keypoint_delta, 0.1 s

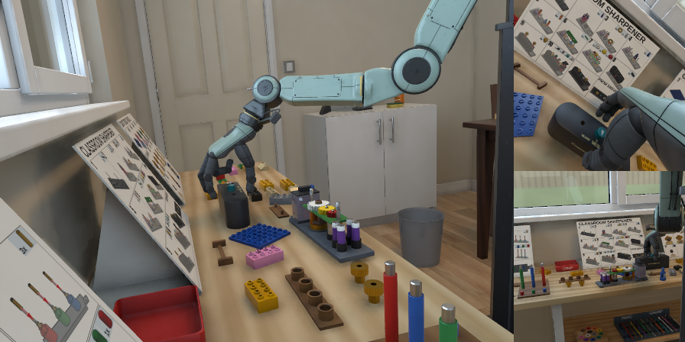R -89 251 981, 0 100 0, -98 0 -20, 75, tips 20 9 149, 31 103 150, 8 103 150, -13 49 80. Base. Camera 325, -2 21 98, 100 9 0

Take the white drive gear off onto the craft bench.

R500481499506500502497500500t500500500i500500500m500500500r500500500 B500500500
